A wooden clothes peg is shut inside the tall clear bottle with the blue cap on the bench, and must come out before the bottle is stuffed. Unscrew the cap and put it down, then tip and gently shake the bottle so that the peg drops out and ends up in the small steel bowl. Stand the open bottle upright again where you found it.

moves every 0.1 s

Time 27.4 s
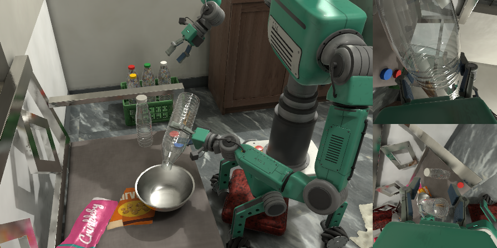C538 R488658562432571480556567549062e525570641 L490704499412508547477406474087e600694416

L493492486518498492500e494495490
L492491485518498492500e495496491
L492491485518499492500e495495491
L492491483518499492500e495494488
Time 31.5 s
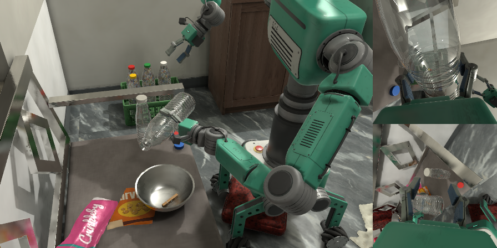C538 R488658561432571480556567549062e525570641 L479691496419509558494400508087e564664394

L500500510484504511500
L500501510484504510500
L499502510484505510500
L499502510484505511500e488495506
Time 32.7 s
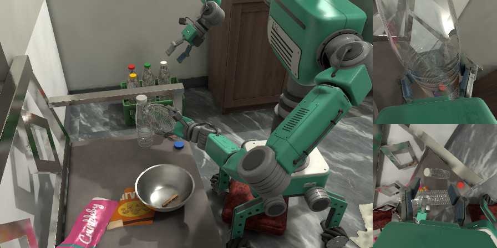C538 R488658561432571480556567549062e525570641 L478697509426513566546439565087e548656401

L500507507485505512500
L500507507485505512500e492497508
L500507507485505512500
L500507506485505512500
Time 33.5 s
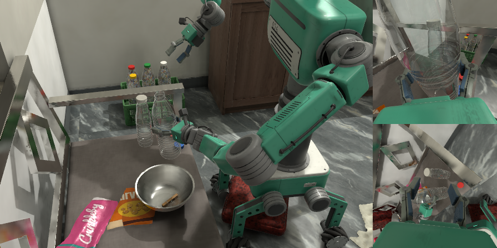C538 R488658562432571480556567549062e525570641 L478704514431517570570490571087e541651407

L500512503491504508500
L500516501495502505500
L501515500
L501511499499500501529
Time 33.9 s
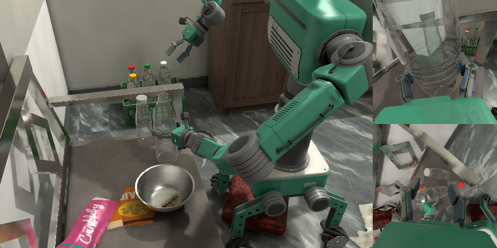C538 R488657562432571480556567549062e525570641 L477710515431517571572500569087e540653410

L501509499
L501505499500500499500
hold
hold
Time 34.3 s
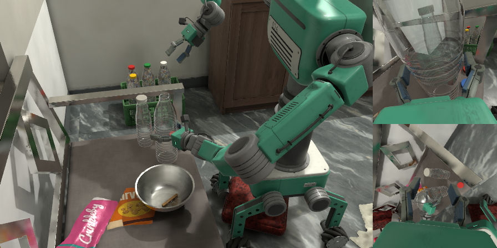C538 R487658562432571480556567549062e525570641 L478712514432517571572500569107e540654411

hold
L502498498
L508497492
L516495483e511499482
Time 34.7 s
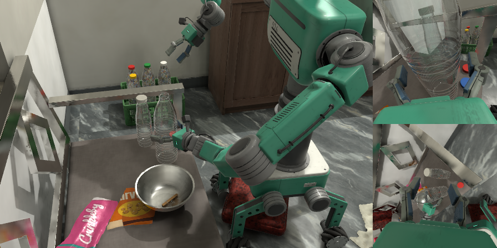C538 R487658562432571480556567549062e525570641 L479712513432517571572500569116e541654410

L526492473
L533489466500500500500
L535484464496500496500
L534479465492500492500
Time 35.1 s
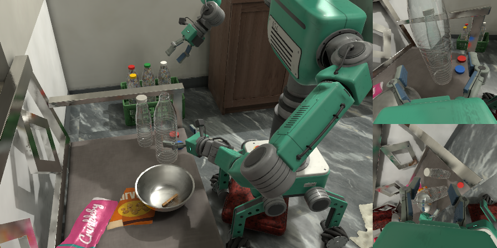C538 R488658561432571480556567549062e525570641 L492707499432523570572500570116e548649395

L531472468489501489500
L528467471487501488500
L523461477487500487500
L519459482487500488500
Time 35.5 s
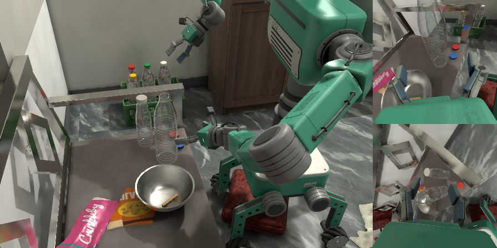C538 R488658561432571480556567549062e525570641 L504693487438546564572499570116e549625384

Re500500499 L514464488489501490500e488428504
L509473493492501492500e483431518
L504485496495500495500e486453518
L500493498e493479511
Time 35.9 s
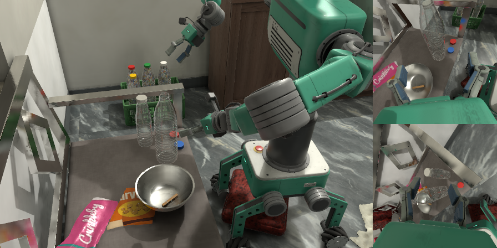C538 R488658562432571480556567549062e525570641 L507684484443557559572500569116e544599387

Le497495505
hold
hold
hold
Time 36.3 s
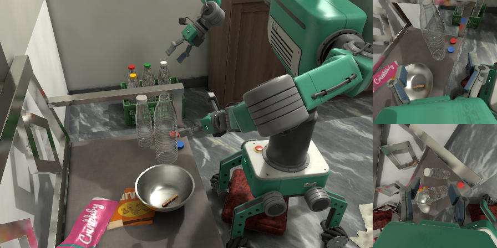C538 R488658561432571480556567549062e525570641 L506684484443557559572500569116e543598388

hold
hold
hold
hold
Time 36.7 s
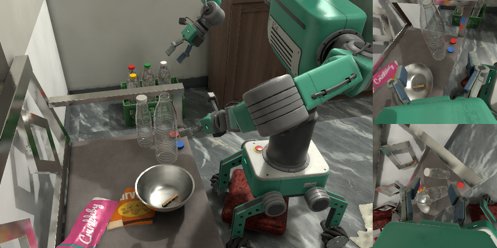C538 R488658561432571480556567549062e525570641 L506684484443557559572500569116e543598388

hold
hold
hold
hold
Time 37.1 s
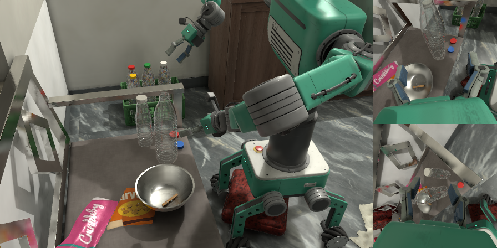C538 R488658561432571480556567549062e525570641 L506684484443557559572500569116e543598388

done
